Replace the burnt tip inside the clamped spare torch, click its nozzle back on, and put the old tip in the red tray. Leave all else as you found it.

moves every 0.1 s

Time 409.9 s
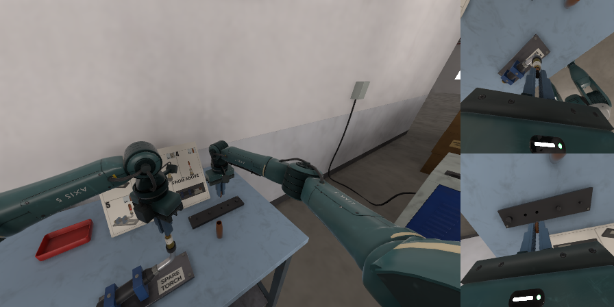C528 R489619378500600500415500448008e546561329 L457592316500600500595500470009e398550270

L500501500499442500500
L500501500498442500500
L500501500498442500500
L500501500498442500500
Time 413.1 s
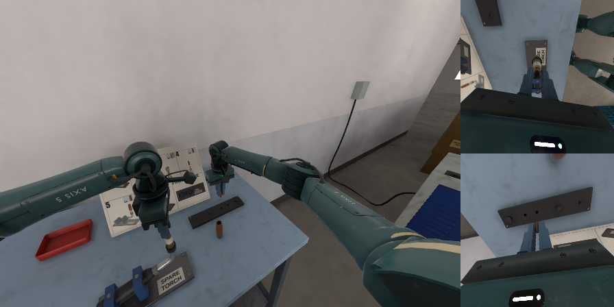C528 R489619378500600500415500448008e546561329 L457592316501600500519500402017e398549270

L500500500502557500500
L500500500501557500500
L500500500501557500500
L500500500501558500500
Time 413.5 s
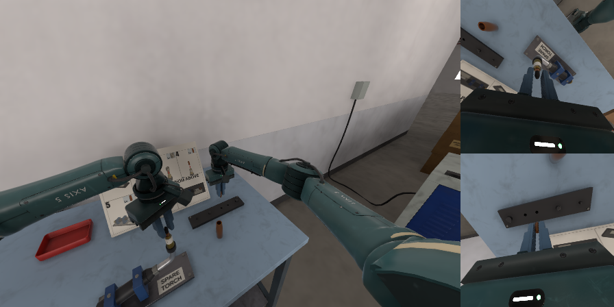C528 R489619378500600500415500448008e546561329 L457592316500600500440500420017e398549270

L500500500501558500500
L500500500501557500500
L500500500501557500500
L500500500501557500500
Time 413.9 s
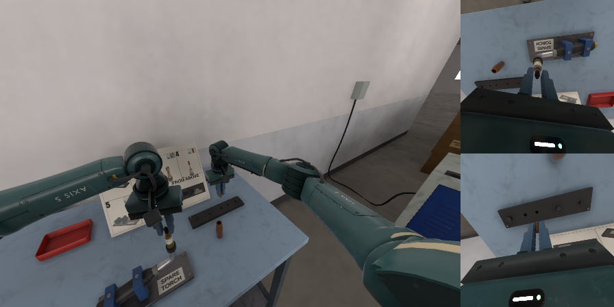C528 R489619378500600500415500448008e546561329 L457592316500600500400500490017e398548270

L500500500501557500500
L500500500501554500490
L500500500501538500500
hold
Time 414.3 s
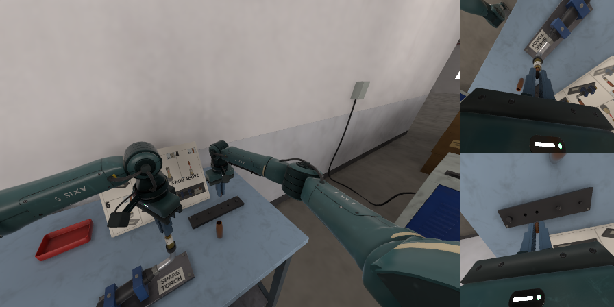C528 R489619378500600500415500448008e546561329 L457592316500600500414500552009e398548270

L500500500500485500500
L500500500499459500500
L500500500499445500497
L500500500498442500500
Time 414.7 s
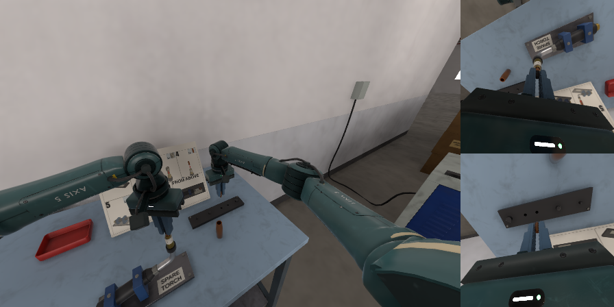C528 R489619378500600500415500448008e546561329 L457592316500600501400500496008e398548270

L500500500498443500500
L500500500499443499500
L500500500499443500500
L500500500499443500500
